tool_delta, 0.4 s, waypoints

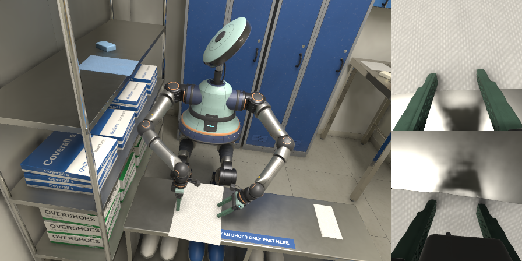R 15 1077 878, 1 100 -2, 9 2 100, 55. L 220 1075 853, -64 77 7, 9 -1 100, 54. Camera 1541, 5 58 82, 100 -9 0

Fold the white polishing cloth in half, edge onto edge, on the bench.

R501501505501501500497 L497501503499499499501
